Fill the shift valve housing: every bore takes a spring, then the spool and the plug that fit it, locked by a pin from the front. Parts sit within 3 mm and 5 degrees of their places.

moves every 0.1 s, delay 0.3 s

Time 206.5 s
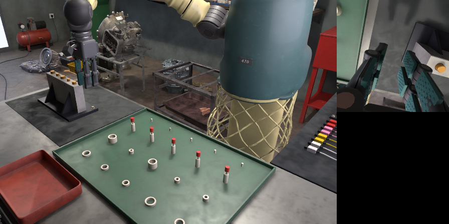C529 R433593472499600501426499567030e444495585

R537524479e505500468
R536520481499500499500e506500471
R534515482e508498473
R529510484
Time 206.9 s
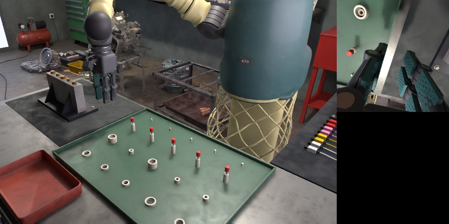C529 R450603461499600501426499567030e447493570

R522507486
R514505490
R508505494
hold
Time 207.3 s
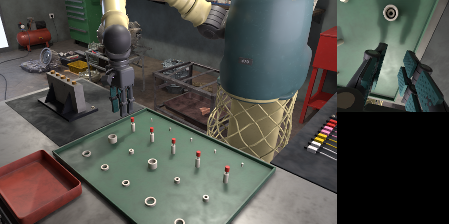C529 R464610454500600501426499567030e450492557

hold
hold
hold
hold
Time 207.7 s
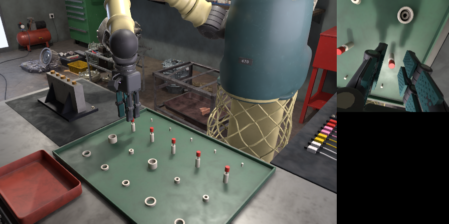C529 R468612451500600500426500567030e451493553

R500500501
hold
hold
R500500500
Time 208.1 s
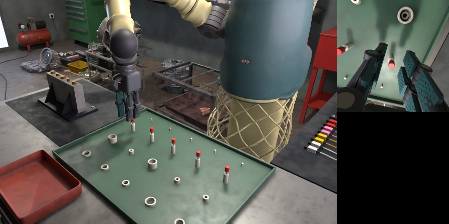C529 R468612451500600500426500567030e451493553

hold
R500501500
R500505501
R499511502
R499513501
R500511500
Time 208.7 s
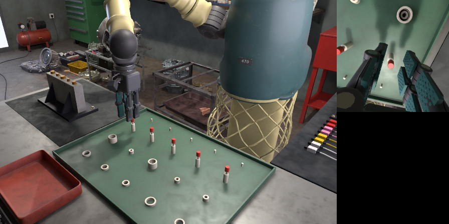C529 R468613451500600500426500567030e451493553

R501506499
R501503499
hold
hold
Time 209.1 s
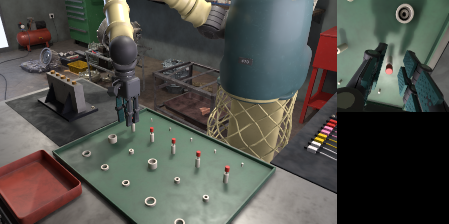C529 R467618451500600500426500567030e450495552

R500500500500500500476
hold
hold
hold
